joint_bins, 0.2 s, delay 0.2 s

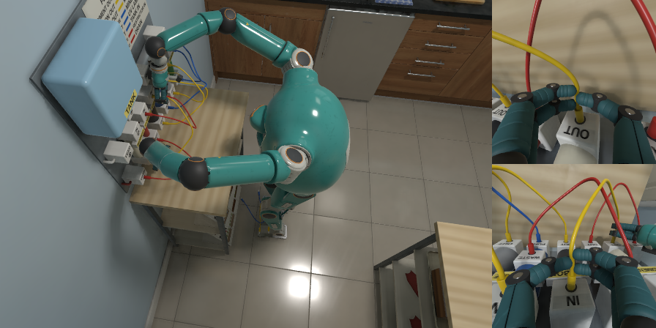R joints 124 39 -90 66 120 -85 -45, 544 -22 1141, 7 14 -99, -13 98 13, 0, tips 0 -11 130, 12 6 131, -12 6 131. L joints 122 57 -126 91 -42 41 108, 544 151 966, 13 -34 -93, 20 93 -31, 0, tips 0 11 131, 12 -5 131, -12 -4 132. Torso joints 475. Base. Camera 94 749 2109, 7 -48 -88, -99 -15 0

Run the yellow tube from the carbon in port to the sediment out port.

128 127 128 125 128 127 127 0 128 128 128 128 128 128 128 128 128 127 128 129 125 129 129 127 0 128 128 128 128 128 128 128 128 128 128 128 128 128
